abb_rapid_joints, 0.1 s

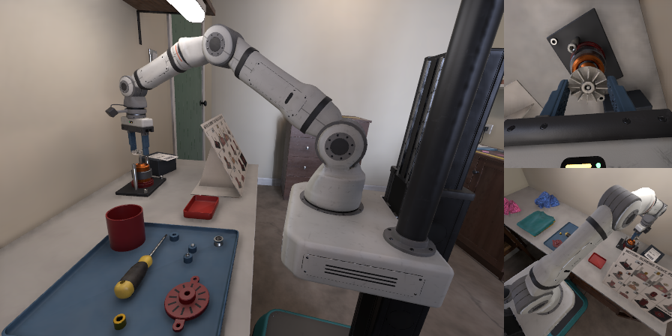R joints 10 52 62 0 65 -88, 740 -125 929, 0 0 -100, 98 -22 0, 53. Torso joints 484. Base. Camera 156 613 1164, 19 -93 -31, -97 -22 6
MoveAbsJ [10.4,52.0,62.4,-0.2,65.5,-87.7], vmax, fine, tool0;
g_MoveTo 52.9;
Set_torso [484.2];
Set_base [0.0,0.0,0.0];

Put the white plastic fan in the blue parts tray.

MoveAbsJ [10.4,51.7,62.0,-0.2,66.2,-87.7], vmax, fine, tool0;
g_MoveTo 48.4;
